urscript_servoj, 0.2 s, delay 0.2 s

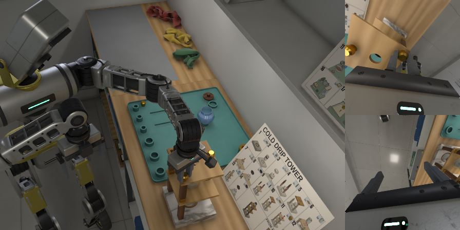R joints 105 11 -75 86 -76 108 -101, 403 4 361, 0 0 -100, 0 100 0, 110. L joints 95 28 -76 53 84 -106 -156, 580 251 289, 0 0 -100, -1 -100 0, 25. Torso joints 439. Base. Camera 1059 -234 1205, -54 48 -69, 63 77 4
servoj([1.8318, 0.1888, -1.3057, 1.5002, -1.3237, 1.8935, -1.7550]) # right
rq_move(0) # right
servoj([1.6621, 0.4960, -1.3331, 0.9229, 1.4658, -1.8455, -2.7244]) # left
rq_move(198) # left
set_torso([0.439])
set_base([0.000, 0.000, 0.0000])

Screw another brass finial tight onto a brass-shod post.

servoj([1.8320, 0.1889, -1.3056, 1.5011, -1.3237, 1.8932, -1.7544]) # right
servoj([1.6601, 0.4984, -1.3326, 0.9285, 1.4656, -1.8443, -2.7216]) # left
rq_move(158) # left
set_base([0.000, 0.000, -0.0003])
